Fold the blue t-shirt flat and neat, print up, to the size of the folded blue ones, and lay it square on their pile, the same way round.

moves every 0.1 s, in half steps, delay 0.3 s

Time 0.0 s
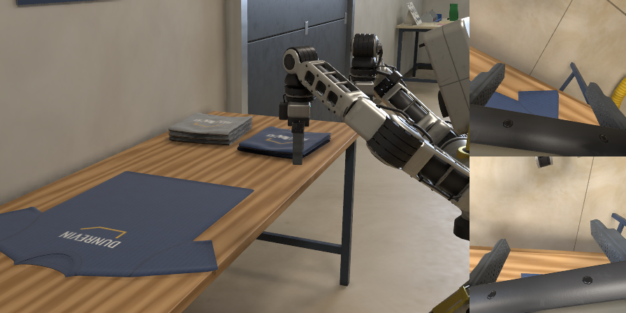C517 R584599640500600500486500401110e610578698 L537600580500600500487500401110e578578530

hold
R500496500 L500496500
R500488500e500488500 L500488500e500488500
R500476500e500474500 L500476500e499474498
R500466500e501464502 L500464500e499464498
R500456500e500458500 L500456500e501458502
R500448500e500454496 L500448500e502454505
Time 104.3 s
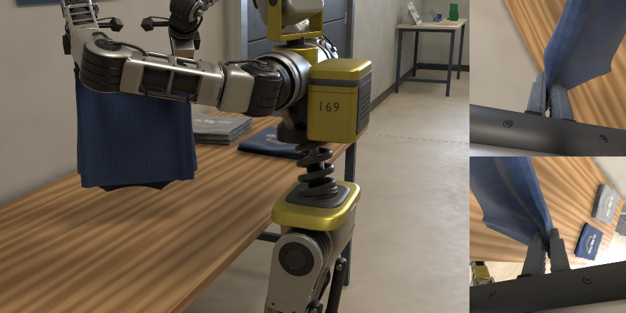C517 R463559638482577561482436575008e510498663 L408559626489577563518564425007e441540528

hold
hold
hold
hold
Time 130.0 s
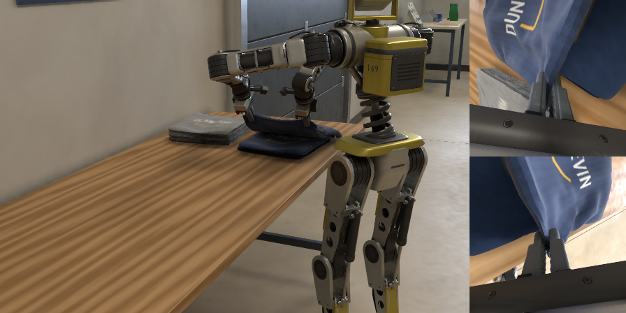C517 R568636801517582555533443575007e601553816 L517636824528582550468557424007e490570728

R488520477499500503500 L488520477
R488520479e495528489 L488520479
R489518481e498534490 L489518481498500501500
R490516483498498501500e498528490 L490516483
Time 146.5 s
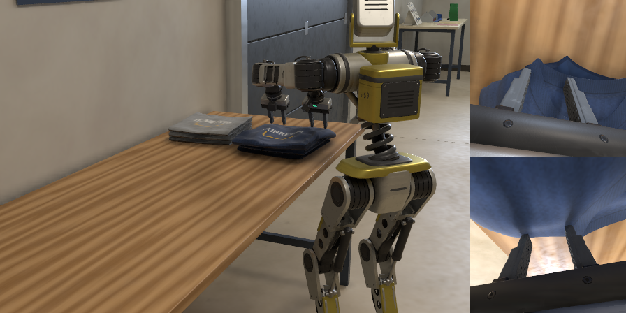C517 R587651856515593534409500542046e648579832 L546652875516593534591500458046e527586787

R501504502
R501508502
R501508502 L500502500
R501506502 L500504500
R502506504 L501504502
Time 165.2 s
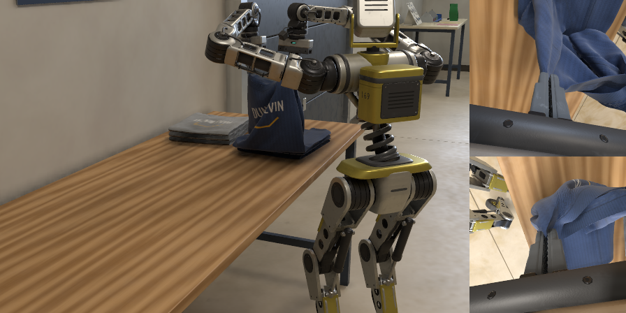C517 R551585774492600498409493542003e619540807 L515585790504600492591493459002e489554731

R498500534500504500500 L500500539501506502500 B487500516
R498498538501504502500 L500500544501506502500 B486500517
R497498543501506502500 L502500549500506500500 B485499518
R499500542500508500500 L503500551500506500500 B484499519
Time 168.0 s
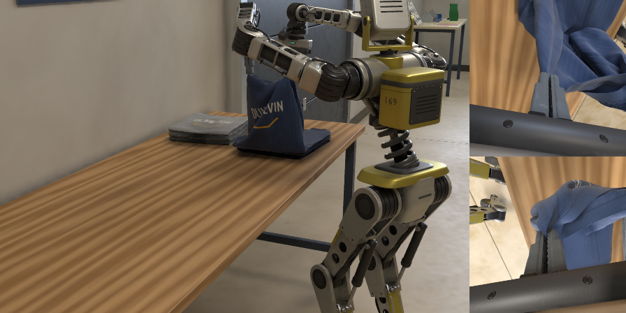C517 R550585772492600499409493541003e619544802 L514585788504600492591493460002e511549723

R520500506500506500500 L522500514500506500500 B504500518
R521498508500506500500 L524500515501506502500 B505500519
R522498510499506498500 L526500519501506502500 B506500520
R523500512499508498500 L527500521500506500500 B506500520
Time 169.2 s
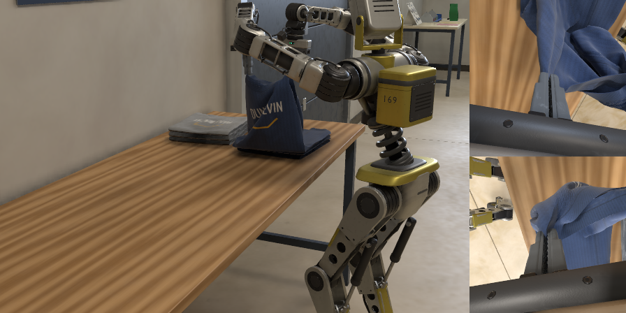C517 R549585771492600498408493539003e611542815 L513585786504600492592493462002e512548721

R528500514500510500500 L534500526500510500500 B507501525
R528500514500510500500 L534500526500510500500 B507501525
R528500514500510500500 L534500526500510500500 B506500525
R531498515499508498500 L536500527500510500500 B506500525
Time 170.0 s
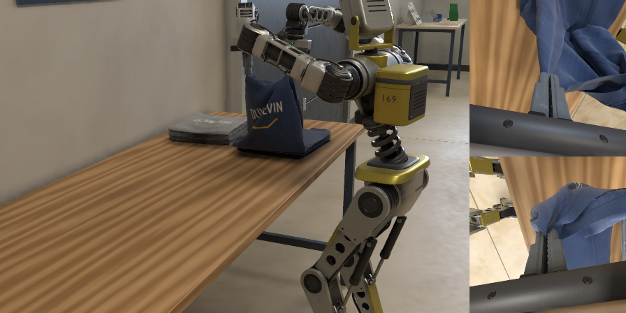C517 R549585770492600498408493538003e602541824 L512585786504600492592493462002e515547720

R526500515500510500500 L533500525500508500500 B506500523
R526500515500508500500 L533498525502510499500 B506500522
R525500513502508499500 L531498525502510499500 B506500522
R525500513502508499500 L529500524500508500500 B505500521
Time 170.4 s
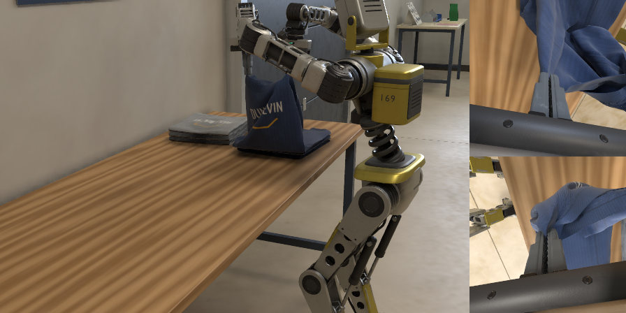C517 R549585771492600498408493539003e597541829 L512585786504600492592493462002e517547721

R525498513500508500500 L530500522500508500500 B505500520
R524498513500508500500 L530500522501508502500 B505500519
R523500512500508500500 L526500523501508502500 B505500518
R522500510499508498500e524494509 L525500522500508500500 B505500517
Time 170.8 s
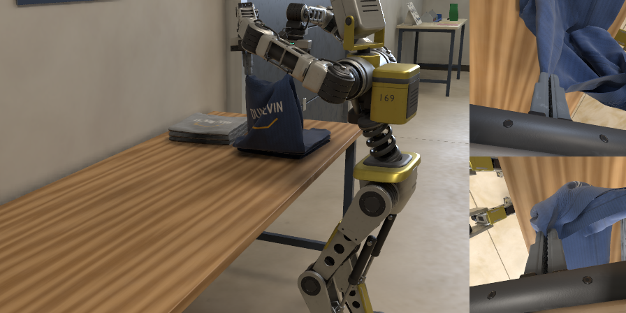C517 R549585771492600498408493538003e593541832 L513585786504600492592493462002e518547721

R520500511500508500500 L524500520500506500500 B505500516
R518500511500506500500 L523500518500506500500 B504500515
R518500510500506500500 L522500519500506500500 B503500514
R517500508500506500500 L521500517500506500500 B503500513
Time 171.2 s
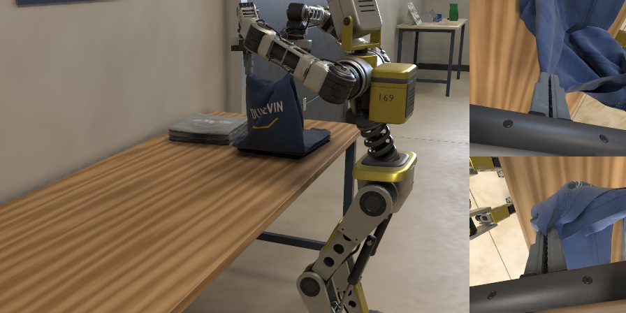C517 R550585772492600498408493539003e589541835 L513585787504600492592493461002e520547722

R515498509500506500500 L518500516500506500500 B503500511
R512500508500504500500 L515500513500506500500 B503501510
R512500508500504500500 L515500513500504500500 B503501509
R511500506500504500500 L514500511500504500500 B502500508
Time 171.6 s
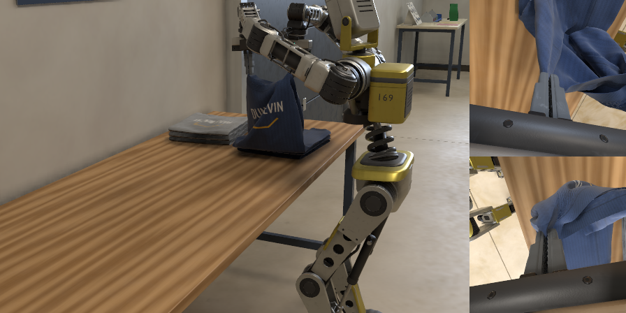C517 R550585772492600498408493540003e587541836 L514585788504600492592493461002e522548723

R510500507500504500500 L512500512500504500500 B501499506
R510500507 L509500511 B501500504
R507498506500502500500 L508500507500502500500 B501500503
R503500503500502500500 L504500505
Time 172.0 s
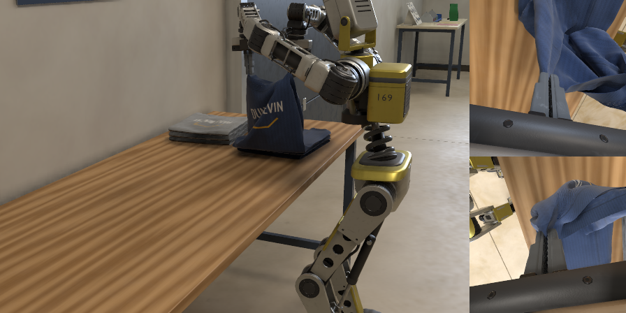C517 R550585772492600498409493540003e585541838 L514585788504600492591493460002e523548723

L503500503500502500500
R503500501 L503500503
R501498502500502500500 L502500504
hold
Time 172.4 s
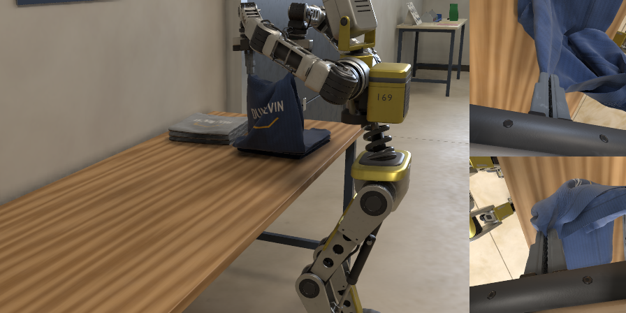C517 R551585773492600498409493541003e585541839 L515585789504600492591493459002e525548725

R500500500
hold
hold
hold
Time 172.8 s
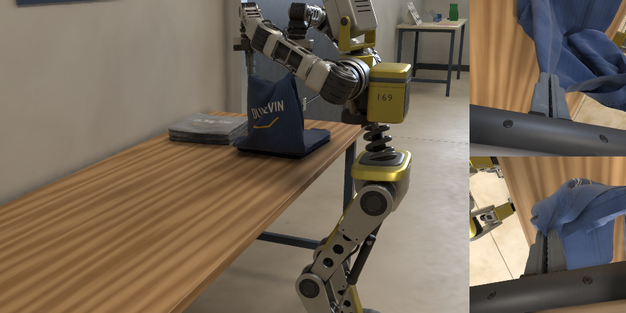C517 R551585773492600498410493542003e586541839 L515585790504600492591493459002e526548726

hold
R497506493 L497506493
R494514483498502501500 L493514485500502500500
R492518477 L488518479
R489518476 L490520478
R489520476 L489520476
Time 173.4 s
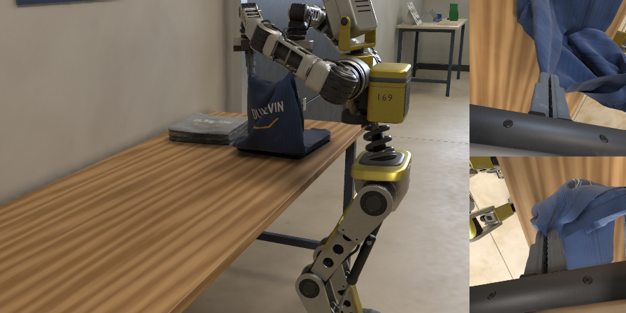C517 R551586772492600498410493542003e585541838 L515586789504600492591493458002e525548725

R489522474 L489522474
R490524472 L488524473
R489526470 L487526471
R489528470 L487528471
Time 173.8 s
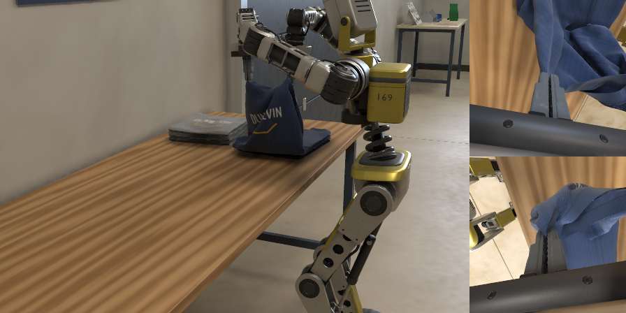C517 R548591767492600498410493543003e580541836 L512591784504600492590493458002e519549719

R486530469 L486530469
R485532467 L485530467
R486532465 L484532465
R486532465 L484534465
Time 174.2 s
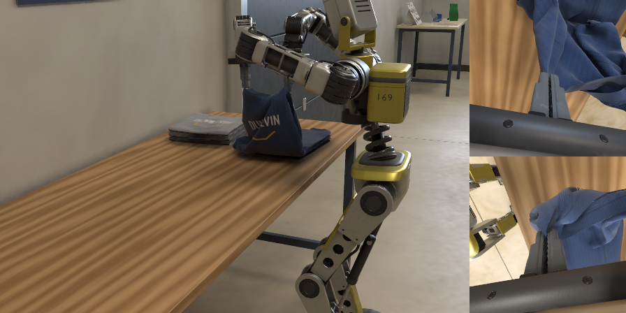C517 R546596761492600498410493543003e574542831 L510596778504600492590493458002e513552712

R486534465498500501500e471502469 L483536466498500501500
R486538465 L482538464
R484538464499500503500 L484538464
R484538464 L484538464
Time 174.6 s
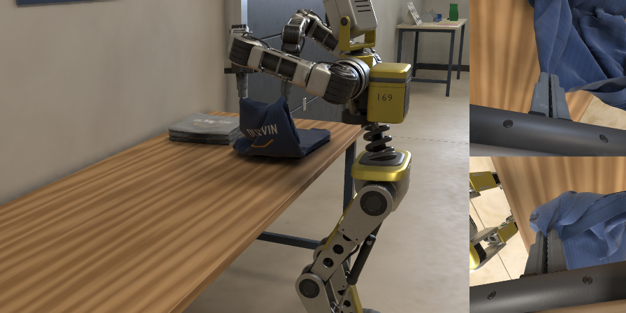C517 R543604753492600498410493543003e566543825 L506604770504600492590493458002e508555704

R485540463496500502500 L484540464498500501500
R484540464 L484540464
R484540464 L482540464498500501500
R485542463498500501500 L484542464498500501500
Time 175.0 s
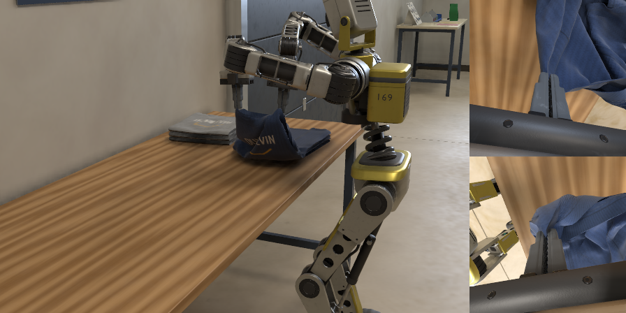C517 R540611746491600497410493543003e559544817 L503611763504600491590493458002e504559696

R485544463496500502500 L484544464496500502500
R484542464 L484544465
R484542465497500503500 L483542466498500501500
R486542465 L484542465496500502500
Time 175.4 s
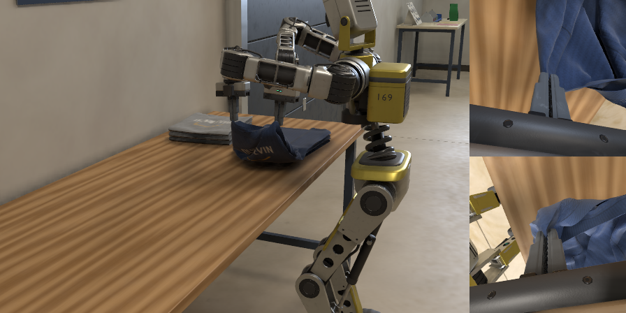C517 R536622737491599496410493543003e553549810 L499621754503599489590493458002e502563689

R485542467496500502500 L485542467
R486540469 L486542469499500503500
R487540471496500502500 L484540470497500503500
R486540469 L487540471496500502500
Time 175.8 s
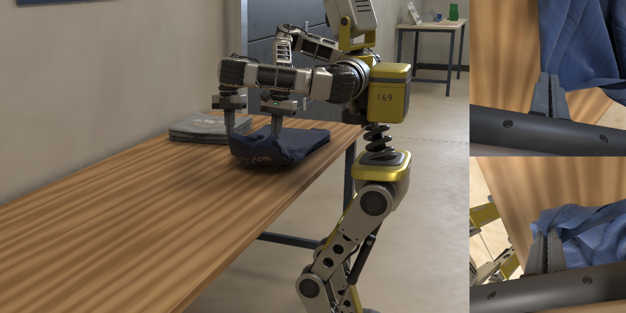C517 R533631729489599494410493543003e548554802 L496631747502599487590493458002e501567683

R487538471496500502500 L487538471
R488536473495500502500 L488538473496500502500
R489536474 L489536474e500508489
R489534476497498503500 L489534476496500502500
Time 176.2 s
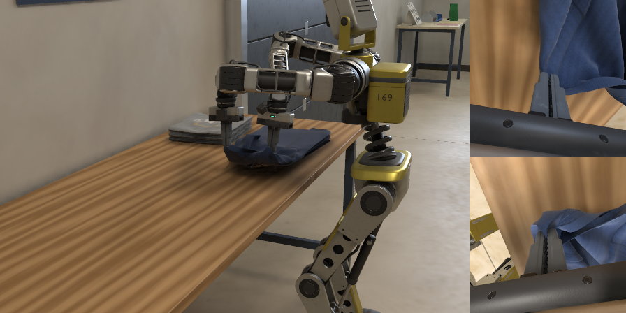C517 R530640723489599492410493544003e544560796 L493640740501599485591493458002e500571679

R489532476497500503500 L489532476
R490530478496500502500e495514480 L490532478496500502500
R491530480496500502500 L489530481
R492528482496500502500 L493528484499500503500
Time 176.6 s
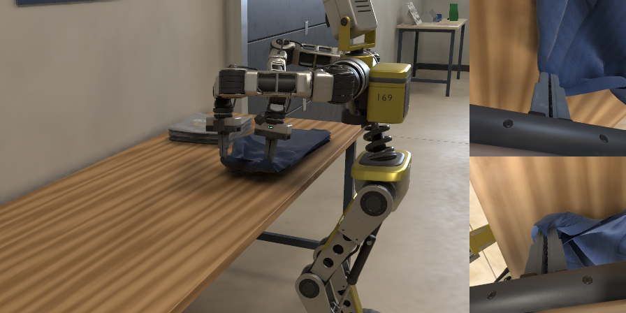C517 R527648717487599489410493543003e542566791 L490648735500599483591493458002e500574676

R493526484 L493526484498500501500
R493522485498500501500 L493522485496500502500
R494520487496500502500 L494520487
R496512491 L497512493
